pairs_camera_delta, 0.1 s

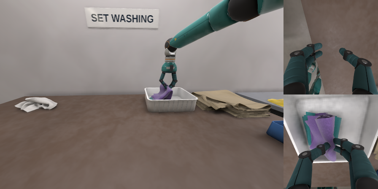R 162 -50 599, 0 94 34, 100 -1 5, 6, tips 0 -10 143, 12 13 145, -12 14 146. L -524 26 119, -15 88 45, 14 -44 89, 44, tips 0 31 145, 12 -30 147, -12 -30 147. Base. Head -42 20. Camera 282, 0 -94 -34

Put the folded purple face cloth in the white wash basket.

R: position x=+10 y=+4 z=+3 grip=-6 thumb thumb_x=+0 thumb_y=+6 thumb_z=-3 index index_x=+0 index_y=-5 index_z=-2 middle middle_x=+0 middle_y=-7 middle_z=-2 | L: position x=+0 y=+0 z=+0 grip=+1 thumb thumb_x=+0 thumb_y=+0 thumb_z=+0 index index_x=+0 index_y=+1 index_z=+0 middle middle_x=+0 middle_y=+0 middle_z=+0 | base forward=+0 left=+0 turn_left=+0.0
